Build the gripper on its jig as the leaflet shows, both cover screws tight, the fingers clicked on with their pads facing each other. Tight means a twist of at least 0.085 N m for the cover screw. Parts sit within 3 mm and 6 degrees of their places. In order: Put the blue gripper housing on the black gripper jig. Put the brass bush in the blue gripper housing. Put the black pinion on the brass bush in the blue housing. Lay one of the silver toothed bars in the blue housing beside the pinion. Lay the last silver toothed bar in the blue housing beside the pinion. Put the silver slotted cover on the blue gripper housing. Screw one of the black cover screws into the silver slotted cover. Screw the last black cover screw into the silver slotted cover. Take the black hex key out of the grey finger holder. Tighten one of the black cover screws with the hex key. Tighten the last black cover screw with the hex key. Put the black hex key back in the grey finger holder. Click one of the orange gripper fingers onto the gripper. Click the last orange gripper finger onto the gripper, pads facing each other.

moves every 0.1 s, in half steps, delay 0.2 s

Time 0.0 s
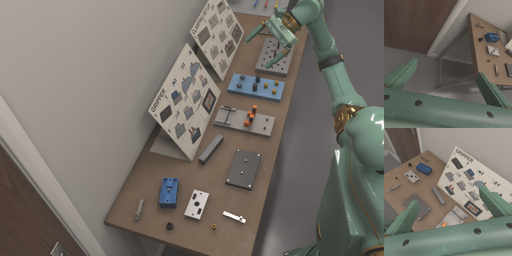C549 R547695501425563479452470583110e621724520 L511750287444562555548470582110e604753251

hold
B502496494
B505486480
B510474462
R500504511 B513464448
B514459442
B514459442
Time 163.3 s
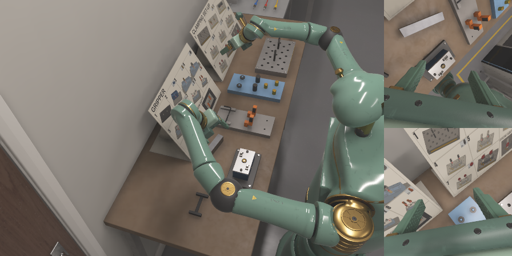C549 R531744577457577547574500567090e626716547 L515756467540586532586453520080e516717382

L615568656556544548500e546586570
L625532641559540540500e549578558
L617502612555534530500e545564546
L586488575541522519500
L551488540525512509500
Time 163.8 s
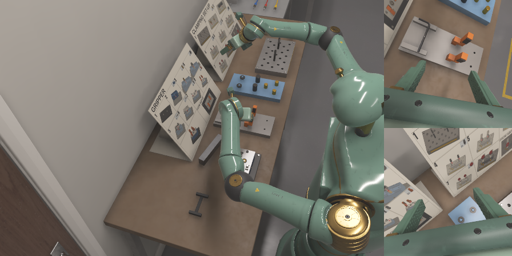C549 R531744577457577547574500567090e626716547 L543771504523577560596493472080e528737399

hold
hold
L500498500
hold
L503506500500500500460
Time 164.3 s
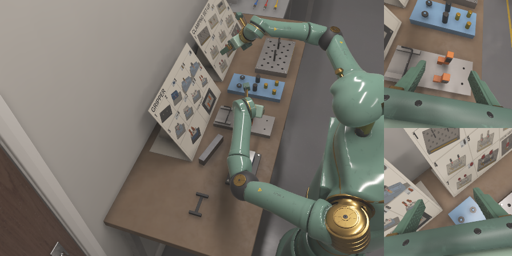C549 R531744577457577547574500567090e626716547 L549770509524571567594500466080e530740401

L503522497500500500460
L503534497500502500471
L501538499
L501540499
L501538499
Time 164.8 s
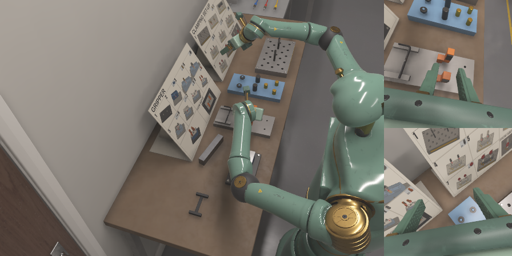C549 R531744577457577547574500567090e626716547 L550776509525571566594500466033e532744401

L500536500
L500530500
L501522499
L501514499
L499508499
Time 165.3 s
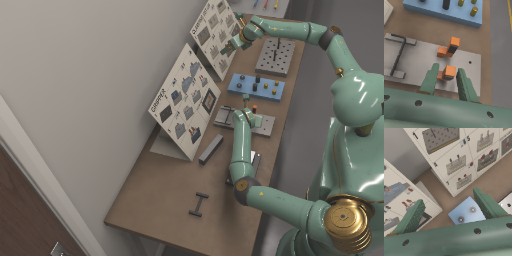C549 R531744577457577547574500567090e626716547 L550785509525571566594500465033e533748400

hold
L501500499
hold
hold
L500498500500500500467
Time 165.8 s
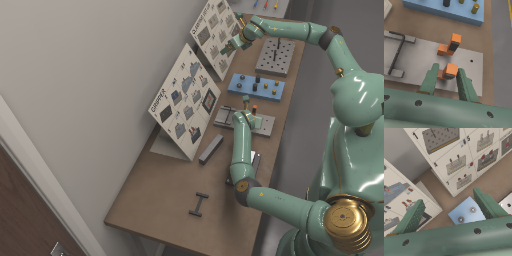C549 R531744577457577547574500567090e626716547 L550786509525571566594500466033e534749400

hold
hold
hold
L501500499
hold
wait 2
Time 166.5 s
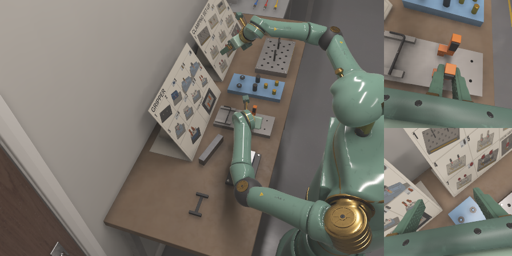C549 R531744577457577547574500567090e626716547 L550786509524571566594500466015e534749400

L501492499
L501474499
L501448496
L500424489
L497410477
L493404465e468458476
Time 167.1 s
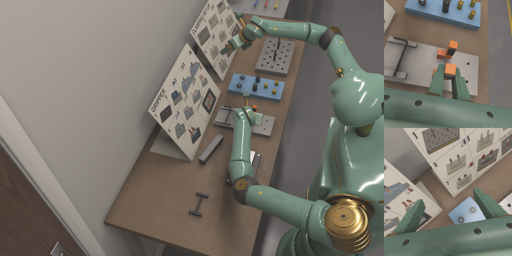C549 R531744577457577547574500567090e626716547 L550776508524571566594500466015e531744400

L489412449
L485436425
L482462408
L479480397
L479496394500502500500
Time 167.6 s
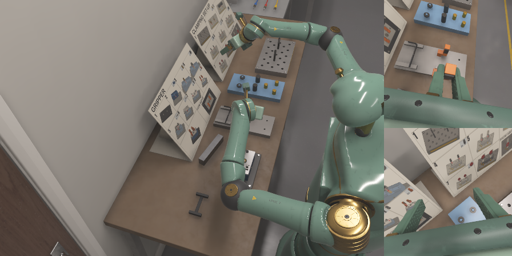C549 R531744577457577547574500567090e626716547 L546757492524571567594500466015e520736386

L479510394
L481524407
L486542429
L492552455
L496544476
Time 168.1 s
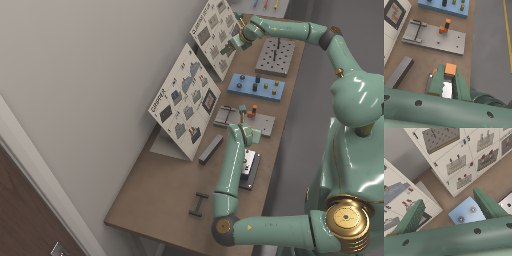C549 R531744577457577547574500567090e626716547 L541761467524570567594501465015e515740361

L497530489
L499520493
L500512497
hold
hold
